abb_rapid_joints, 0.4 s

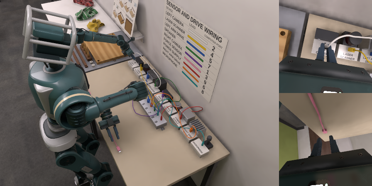R joints 86 -3 -137 117 92 -93 31, 217 -176 53, 0 -77 -64, 100 1 -1, 25. L joints 78 53 -98 63 83 -43 14, 634 432 90, 49 0 -87, -1 -100 -1, 9. Torso joints 438. Base. Camera -12 -936 1167, 33 64 -70, 89 -46 0
T_ROB_R: MoveAbsJ [86.5,-3.1,-136.9,117.1,91.6,-92.9,31.4], vmax, fine, tool0;
T_ROB_R: g_MoveTo 25.1;
T_ROB_L: MoveAbsJ [77.8,52.7,-97.7,63.0,83.4,-42.6,14.2], vmax, fine, tool0;
T_ROB_L: g_MoveTo 9.0;
Set_torso [438.0];
Set_base [0.0,0.0,0.0];

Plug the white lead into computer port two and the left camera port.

T_ROB_R: MoveAbsJ [86.0,-3.5,-137.2,116.7,91.9,-93.1,31.5], vmax, fine, tool0;
T_ROB_L: MoveAbsJ [77.6,52.6,-97.7,62.9,83.3,-42.3,14.4], vmax, fine, tool0;
T_ROB_L: g_MoveTo 0.0;
